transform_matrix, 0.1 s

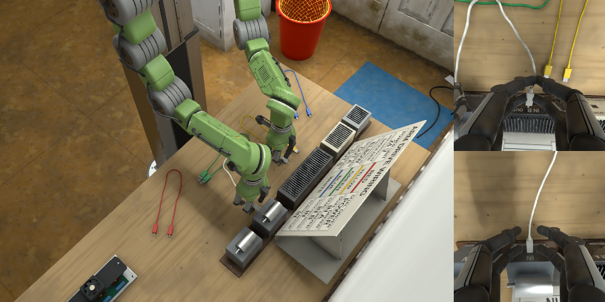R 460 -206 65, 0 0 -100, 0 100 0, 24, tips 18 -20 146, 18 20 147, -18 20 147, -18 -20 146. L 432 -35 82, 5 -3 -100, 1 100 -3, 0, tips 19 15 145, 18 4 143, -18 -10 145, -18 12 146. Base. Camera 790 -643 1240, -36 38 -85, 75 66 -3
right matrix: -1.000 -0.002 0.002 0.460 -0.002 1.000 0.003 -0.206 -0.002 0.003 -1.000 0.065; gripper: 0.024; thumb: 0.018 -0.020 0.146; index: 0.018 0.020 0.147; middle: -0.018 0.020 0.147; ring: -0.018 -0.020 0.146
left matrix: -0.999 0.008 0.047 0.432 0.006 1.000 -0.025 -0.035 -0.047 -0.025 -0.999 0.082; gripper: 0.000; thumb: 0.019 0.015 0.145; index: 0.018 0.004 0.143; middle: -0.018 -0.010 0.145; ring: -0.018 0.012 0.146
base: 0.000 0.000 0.000

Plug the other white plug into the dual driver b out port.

right matrix: -0.993 0.003 0.116 0.456 0.002 1.000 -0.008 -0.213 -0.116 -0.007 -0.993 0.093; ring: -0.018 -0.020 0.147
left matrix: -0.999 0.008 0.047 0.431 0.007 1.000 -0.025 -0.036 -0.047 -0.025 -0.999 0.082; thumb: 0.019 -0.013 0.128; index: 0.018 0.039 0.111; middle: -0.018 0.034 0.112; ring: -0.018 -0.034 0.111
